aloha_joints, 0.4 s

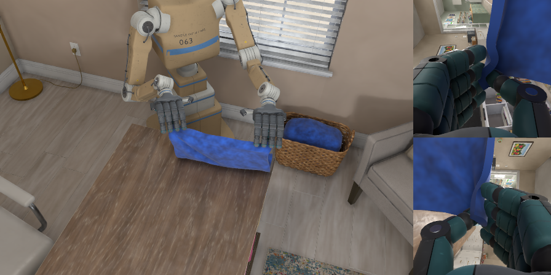R joints 15 23 127 -13 -59 31, 650 -355 971, 97 -24 -9, 9 -2 100, 0, tips 0 -13 180, 43 8 183, 14 8 183, -14 8 183, -43 8 183. L joints 71 2 42 46 -26 -34, 921 -73 1007, 83 -54 -12, -10 7 -99, 0, tips 0 17 180, 43 -4 183, 14 -4 183, -14 -4 183, -43 -4 183. Torso joints 367. Camera 1728 -751 2145, -61 31 -73, 45 89 0
[1.245, 0.029, 0.728, 0.807, -0.450, -0.602, 0.00, 0.000, 0.017, 0.180, 0.043, -0.004, 0.183, 0.014, -0.004, 0.183, -0.014, -0.004, 0.183, -0.043, -0.004, 0.183, 0.270, 0.408, 2.213, -0.225, -1.032, 0.546, 0.00, 0.000, -0.013, 0.180, 0.043, 0.008, 0.183, 0.014, 0.008, 0.183, -0.014, 0.008, 0.183, -0.043, 0.008, 0.183, 0.367]

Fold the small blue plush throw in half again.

[1.236, -0.007, 0.621, 0.834, -0.322, -0.667, 0.00, 0.000, -0.006, 0.168, 0.043, 0.006, 0.178, 0.014, 0.006, 0.178, -0.014, 0.006, 0.178, -0.043, 0.006, 0.178, 0.234, 0.355, 2.149, -0.263, -0.979, 0.537, 0.00, 0.000, 0.011, 0.167, 0.043, -0.002, 0.179, 0.014, -0.001, 0.179, -0.014, -0.002, 0.179, -0.043, -0.002, 0.179, 0.367]
